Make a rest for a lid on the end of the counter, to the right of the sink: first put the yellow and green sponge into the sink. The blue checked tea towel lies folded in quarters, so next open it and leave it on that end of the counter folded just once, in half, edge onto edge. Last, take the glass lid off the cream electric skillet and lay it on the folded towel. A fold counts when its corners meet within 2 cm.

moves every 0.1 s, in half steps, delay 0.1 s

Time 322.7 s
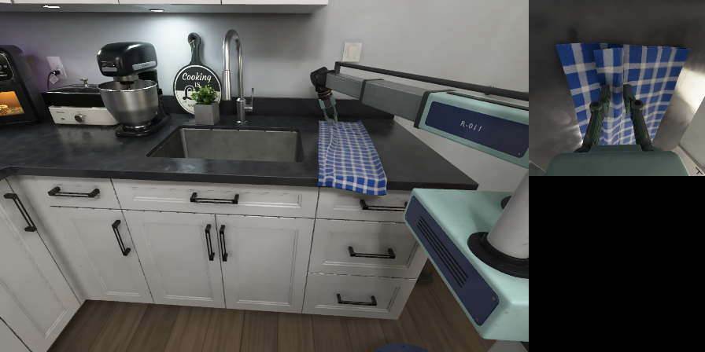C530 R588595557540592498591460490022e574543535

hold
hold
R500494500502500514500
R500486500502500529500
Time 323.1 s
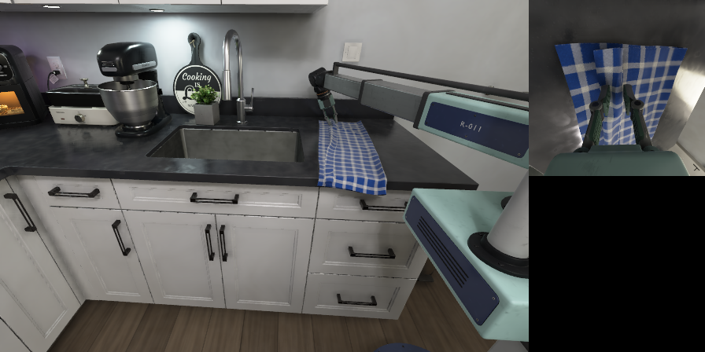C530 R588595557541591498590459490022e572544535

R502478499504500543500
R500474500505500546500
R494474502505500548500
R492474502504500545500
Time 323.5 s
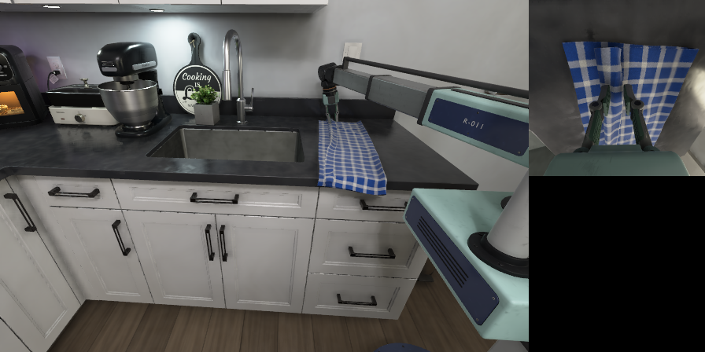C530 R588592557521598500597479490022e581538533

R486478502504500536500
R482478501503500524500
R475482501
R471486502
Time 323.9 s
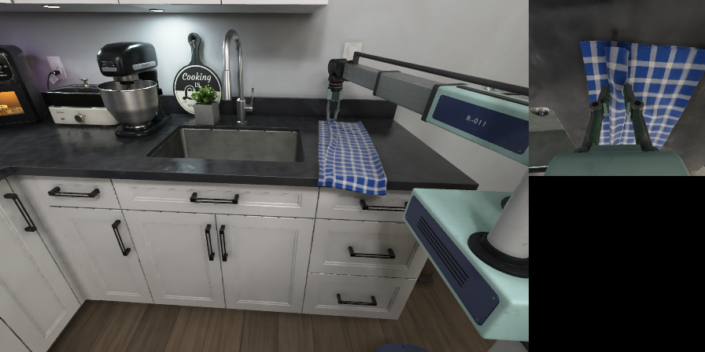C530 R586588557502600502599499489022e591533532

R470490504501500502500
R472494504
hold
R490500501
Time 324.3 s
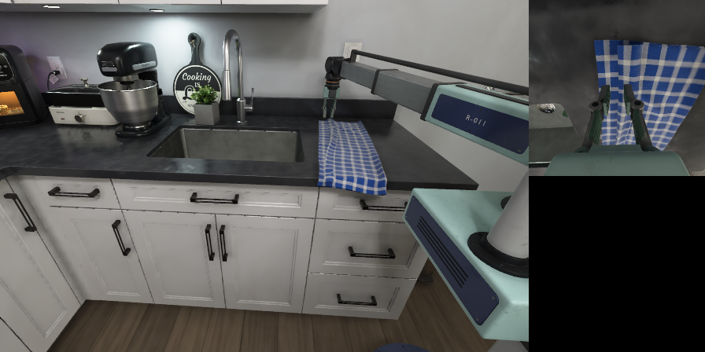C530 R581586558500600502599500489022e588531532

hold
hold
hold
R503502482500502500504
R506502463500504500509
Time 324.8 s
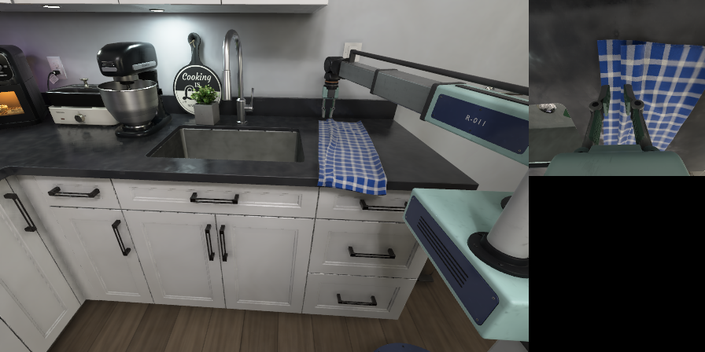C530 R580586558500600502599500489022e587531533

R511506435500506500500
R513508413500508500505
R515510398500510500500
R516510394500510500503
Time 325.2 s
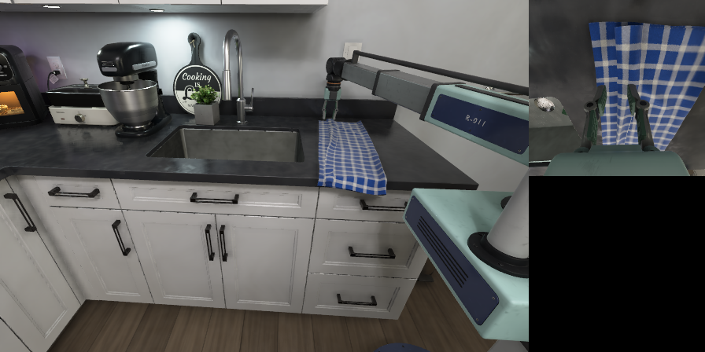C530 R581587550500600502599500487037e588532524

R513508407500508500500
R510506426500506500500
R506504457
hold
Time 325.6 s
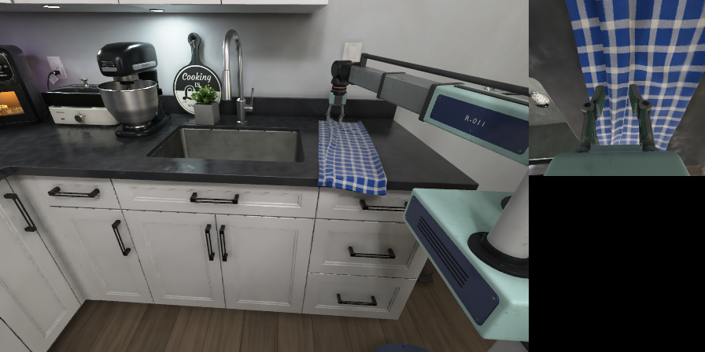C530 R584589534500600502598500482040e591533509

hold
R499500498
hold
hold
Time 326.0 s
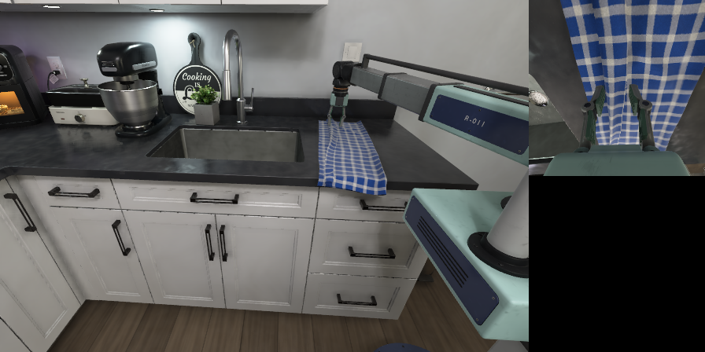C530 R584589531500600502598500481040e591534506

R500500500
R500502500500502500497
R502508491499506498500
R503514482499510496495
R506520476499514496500
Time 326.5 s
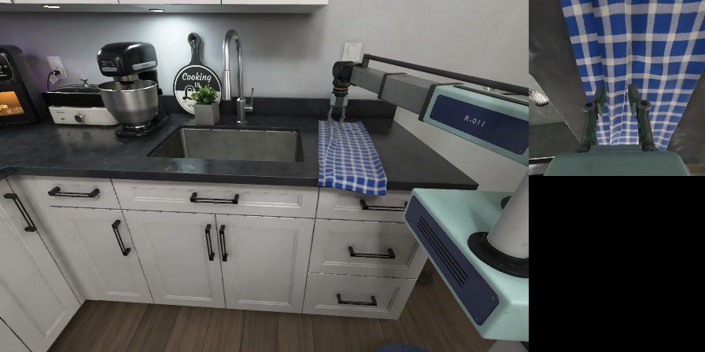C530 R584589531500600502598500480037e591534506

R507522473499514496500
R505522482
R501522489499506498500
R498520499
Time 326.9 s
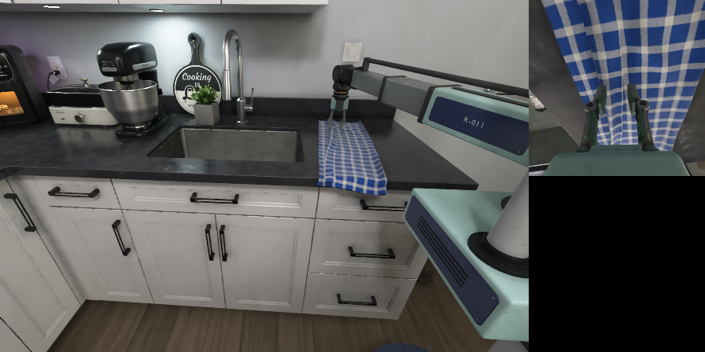C530 R585592527503600501596498473034e591537502

R496520501
R496518501
R498518501
hold
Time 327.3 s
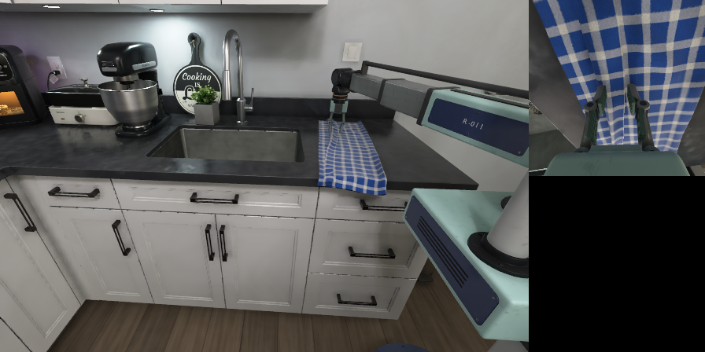C530 R585596527503600501596497472034e590540502

R498506501500500500491
R496504501
R492504502
R492504502
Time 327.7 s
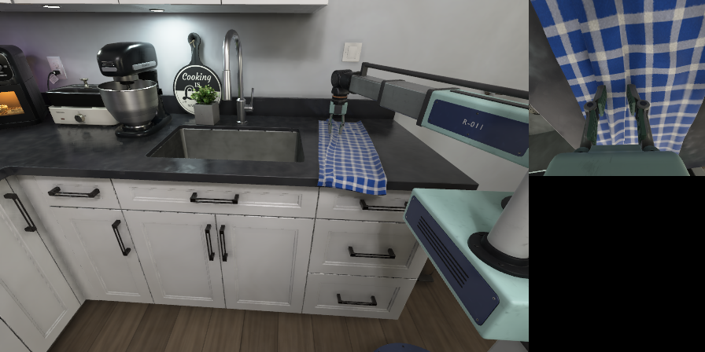C530 R584597527503600501596498472034e590541502

hold
hold
hold
hold
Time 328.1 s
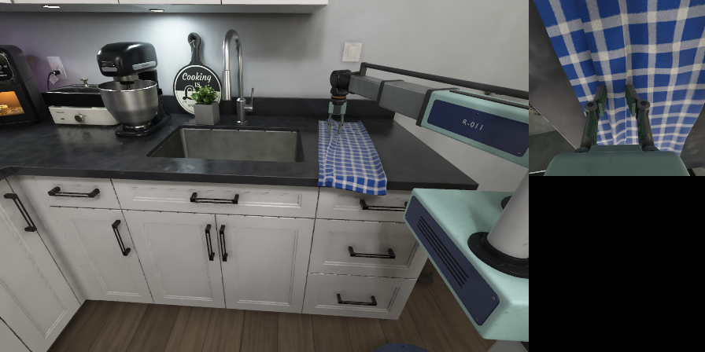C530 R583597527503600501596497472032e589541503

hold
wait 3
R498502501497500490500
R498500501494500479503
R496498501491500469500
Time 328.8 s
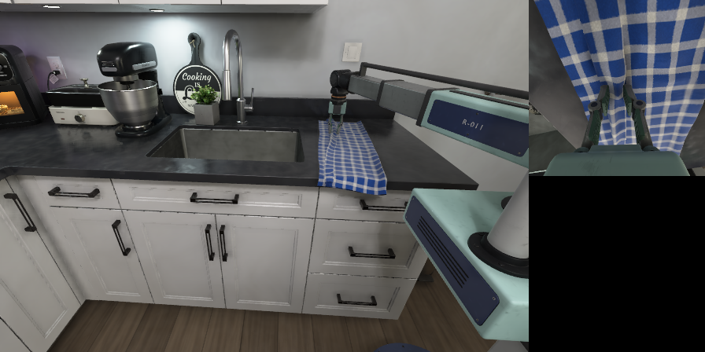C530 R583597527504600501596497472025e589541503

R496496501490500465500
R496496501490500463500
R496496501489500462500
R496496501489500460500
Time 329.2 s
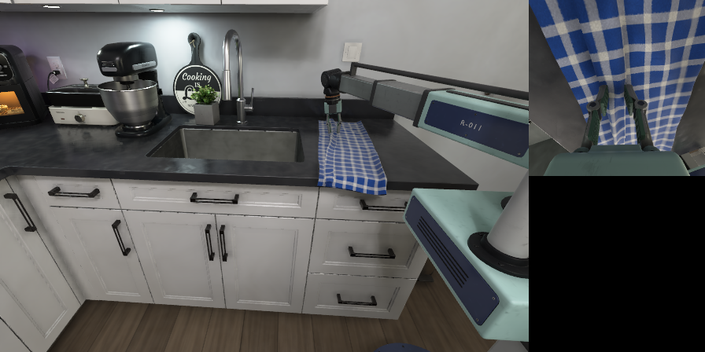C530 R583596527520598496594479473028e580541506

R494496502489500462500
R496496501492500471500
hold
hold
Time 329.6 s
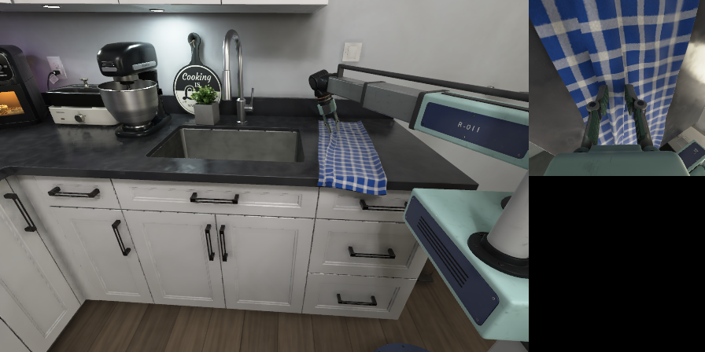C530 R582595528540591491588459474028e569543510

hold
hold
R498502501495500489500
R496500501492500477491
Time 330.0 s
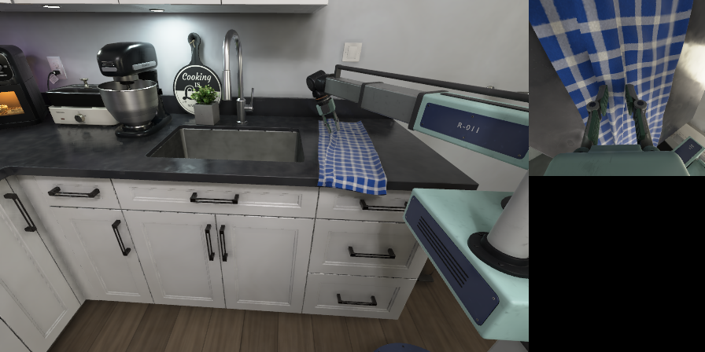C530 R582595527542590490586457475028e568544510

R492500502492500471500
R490502503492500473493
R492502502495500481500
hold
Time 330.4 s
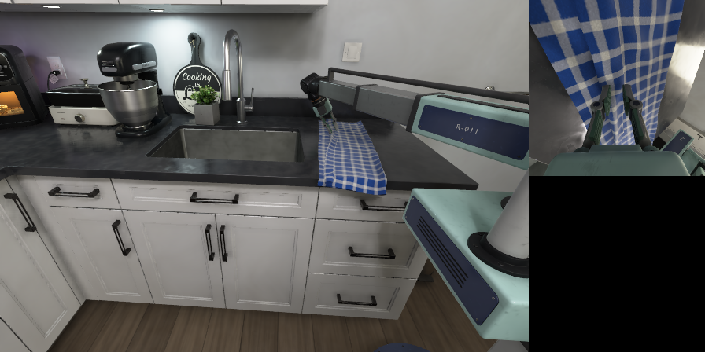C530 R581595528553584487580445477019e561547513

hold
hold
hold
hold
hold
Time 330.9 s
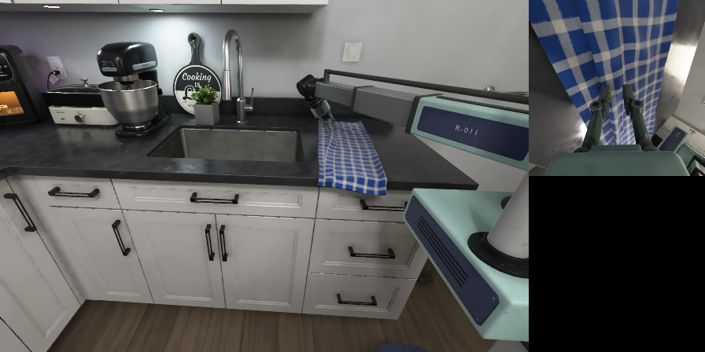C530 R580595528557581485578441478021e559548514

R506496498504500515504
R510492497509500531509
R514486490512500542500
R514484484513500546513
R512486478514500548500
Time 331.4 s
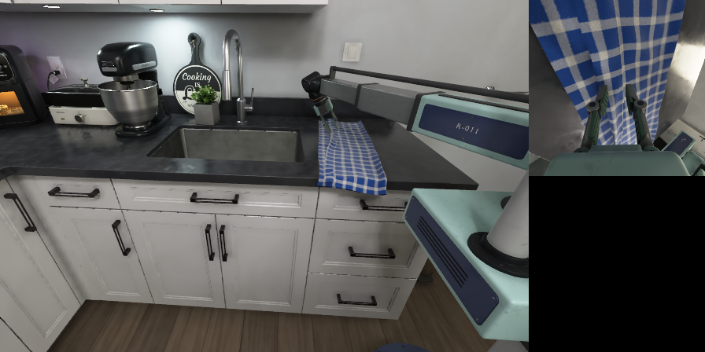C530 R582594527546588488584452476031e565544511

R512490476514500548500
R511492478513500546500
R507498481514500542500
R504500486512500536500
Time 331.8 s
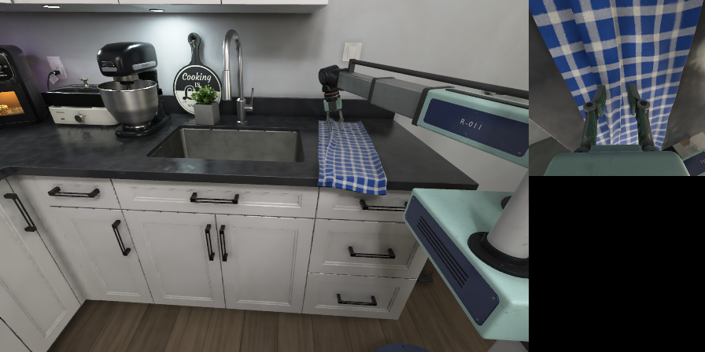C530 R584592524522597495594478473036e580537503

R503502489508500529500
R502502493505500517500
hold
hold
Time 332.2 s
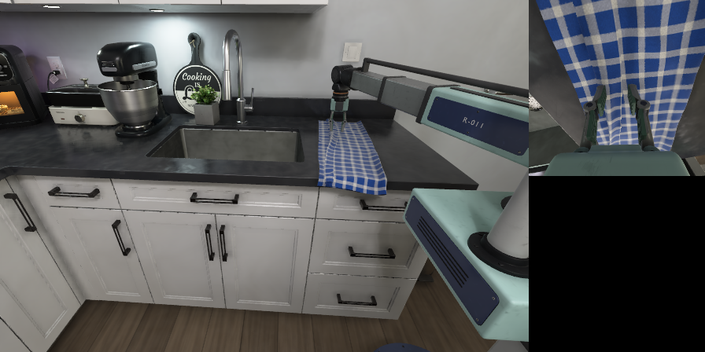C530 R584592522504600501596496472036e589536498

hold
hold
R498502484500502500500
R496506470500504500500
R496512470
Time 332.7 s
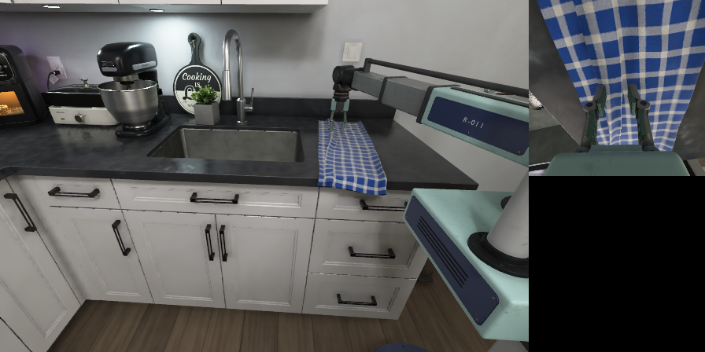C530 R584592521503600501596497472036e590537497

R496516480
R496518495
R496518499
R498518501
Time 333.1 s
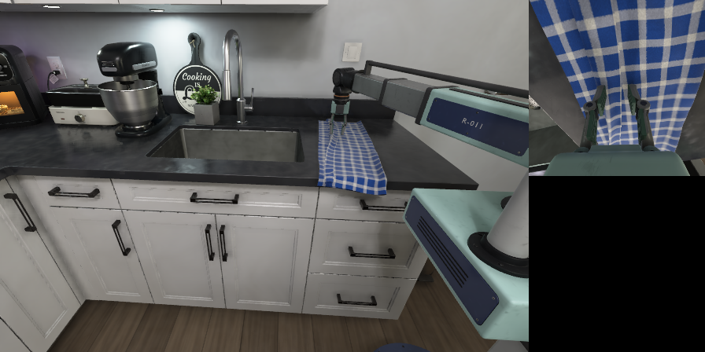C530 R584594518503600501596497471036e589538493

R498516501
R500512500
R498506501500500500489
R494504502
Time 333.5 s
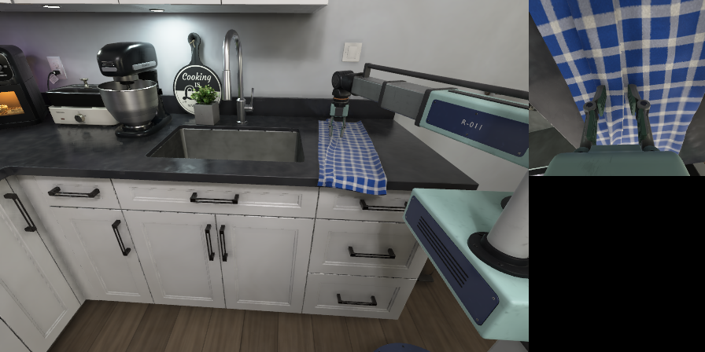C530 R583597518503600501596497471036e589540493

R490504503
hold
R496504501499500498500
R496502501497500490500
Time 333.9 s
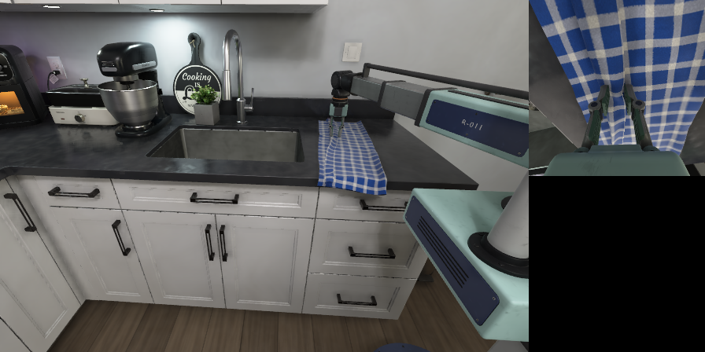C530 R582597518503600501596497471024e588541494

R497500503494500479500
R497498503489500470500
R497498503488500466500
R496498501488500464500
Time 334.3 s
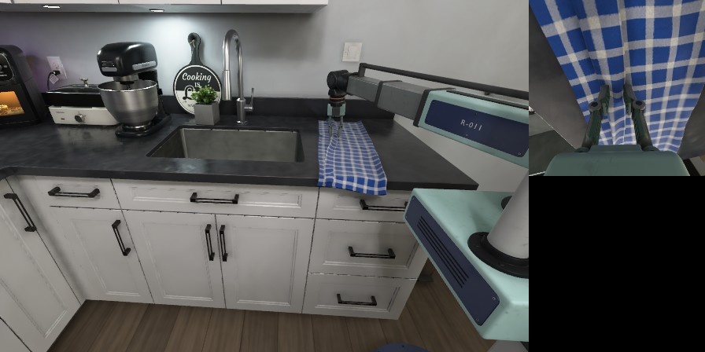C530 R582596518511599499595489471024e584541495

R496498501490500463496
R494498502490500465500
R494498502491500467500
R495500504493500477500
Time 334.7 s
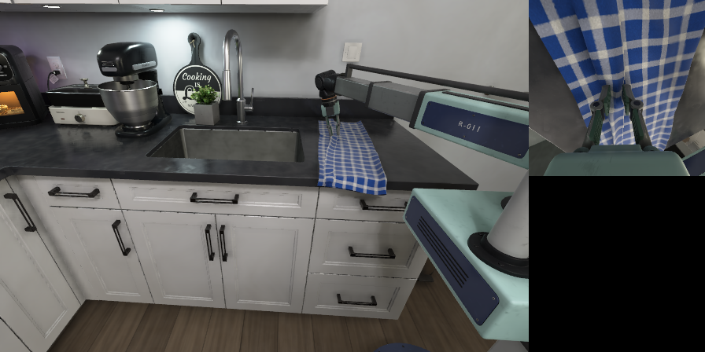C530 R581596518530595493591469472020e573542499

R496500501
hold
hold
hold
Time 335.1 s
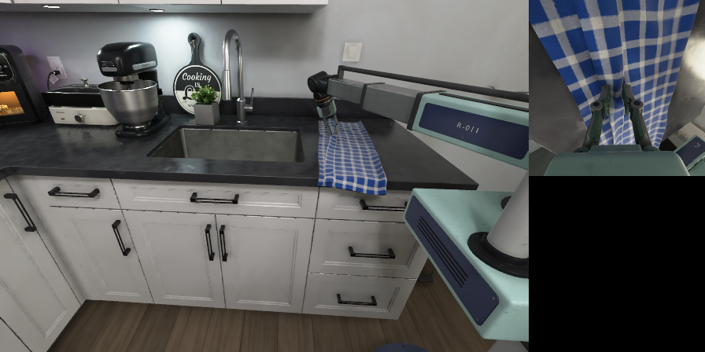C530 R580595518539591490587460473020e568543501

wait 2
R497504503501500504491
R493506504502500508490
R492504502504500515490
R492504502507500523490
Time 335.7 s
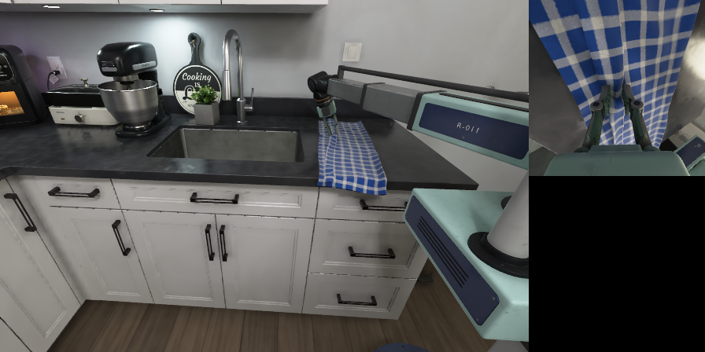C530 R580595519538592490588461473019e568543501

R494500502508500527495
R494498502507500525495
R494498502505500517500
hold
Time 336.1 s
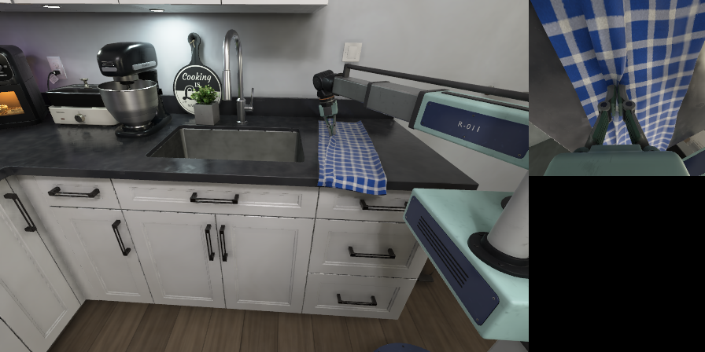C530 R579596519526596494592473472002e573541499

hold
R500498500
R496490501499500496500
R490480503498500492500
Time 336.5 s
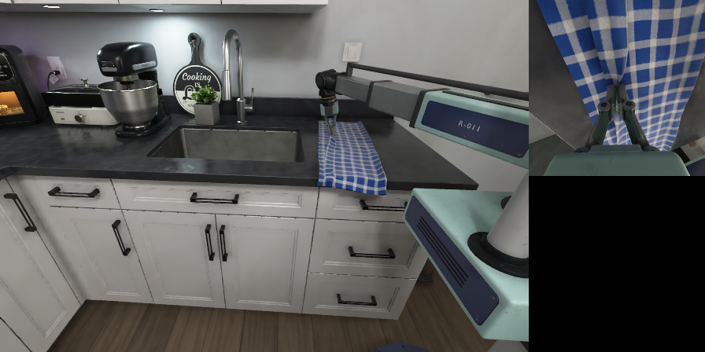C530 R578596519522597495593477472002e575541499

R479474508496500487500
R472474510495500481500
R466480512494500479500
R463486510495500481500
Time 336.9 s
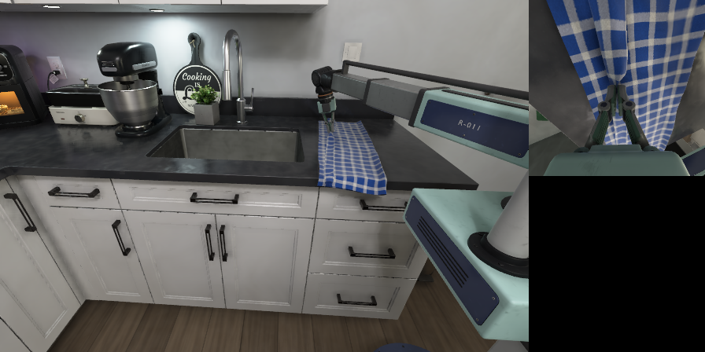C530 R576592520528596493592471472002e570538501

R473492508
R485496504
R494498502499500498500
hold
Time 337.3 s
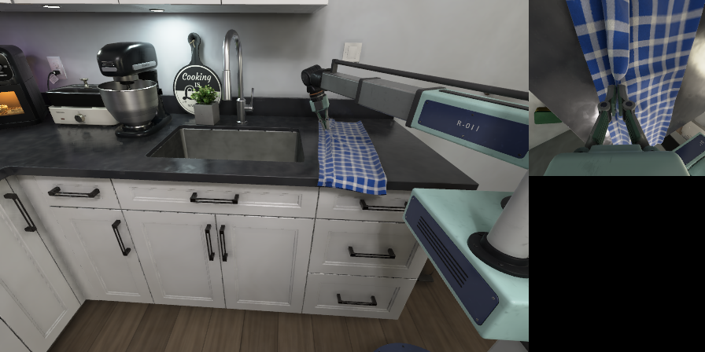C530 R571590521536593491589463473002e561538504

R500500500
hold
R498502492
R493504481501496504500
R487506468502494508500
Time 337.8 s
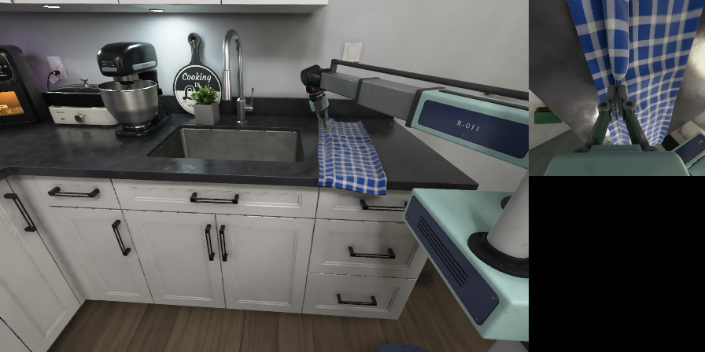C530 R571590521536593491589463473002e561538504

R483506461503492512500
R482508457504490513500
R479508456502490514500
R479508456502490514500
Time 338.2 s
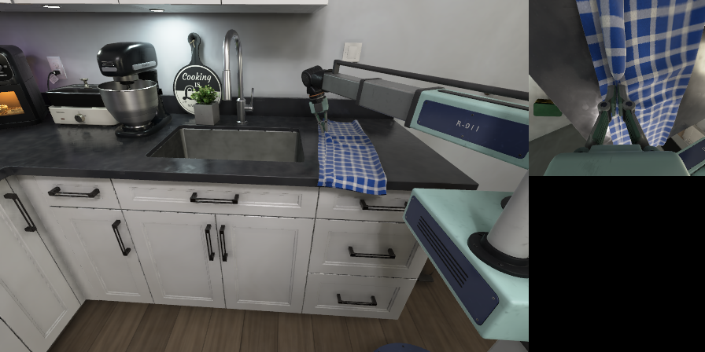C530 R568591515531595494592469476002e562538497

R480506458501490512500
R484506465503492510500
hold
hold
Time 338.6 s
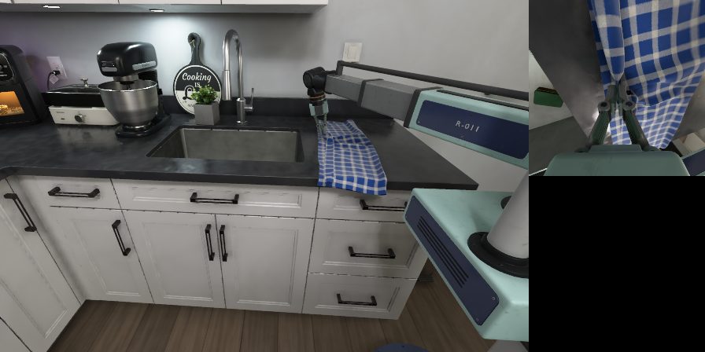C530 R565592508525597497595475481002e562538489

hold
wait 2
R508500512501502502500
R515500525502504506500
R523500537502506508500
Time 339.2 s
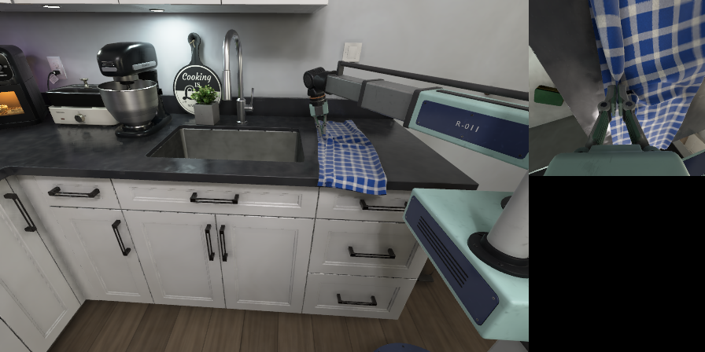C530 R565593508524597497595476481002e563538488

R525500543503508510500
R525500545503508510500
R526500547503508510500
R527500544503508510500
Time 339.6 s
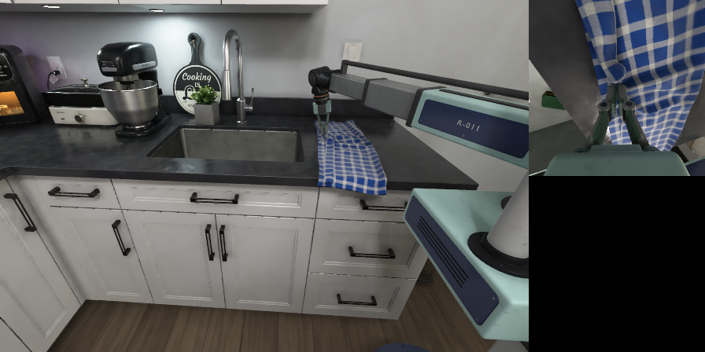C530 R569593514519598498595481477002e568538493

R530502539503508512500
R532506526504506515500
R533510514506504521500
R532512503507500523500
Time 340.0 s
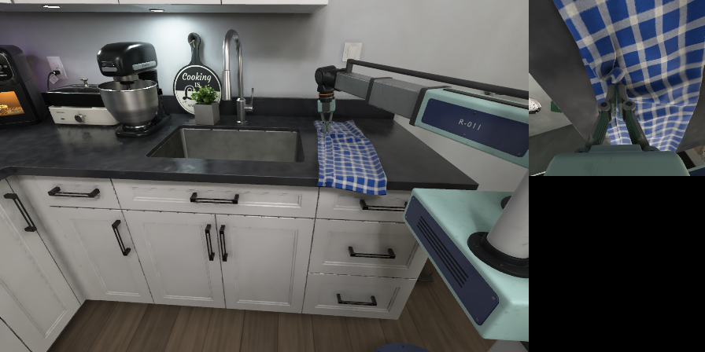C530 R573593521513599498595487473002e575537499

R529510498506500521500
hold
hold
R502502499
